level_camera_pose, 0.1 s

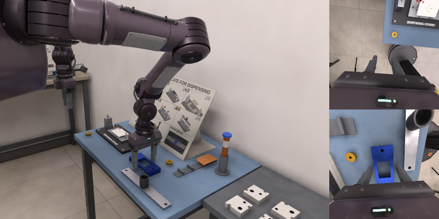R -55 545 854, 0 100 0, -79 0 -61, 69. L -403 413 1082, 0 100 0, 63 0 -78, 40. Base. Camera 565, 1 36 93, 100 -4 0
R486636464500600500421500439069 L399603521500600500563500422040 B500500500

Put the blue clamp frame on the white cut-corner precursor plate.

R486636464500600500421500439029
